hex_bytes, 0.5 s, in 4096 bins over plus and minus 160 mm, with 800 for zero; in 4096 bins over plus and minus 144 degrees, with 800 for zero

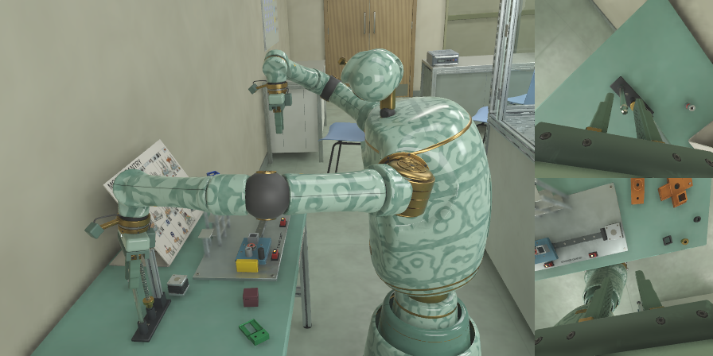R 10 406 1446, 0 100 -1, 14 1 99, 36. L -344 551 833, -19 98 -9, -45 0 90, 31. Base. Camera 704, -3 37 93, 100 8 0

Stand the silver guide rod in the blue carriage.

800800800800800800ACB8007FD7D9800800800FF0800800800
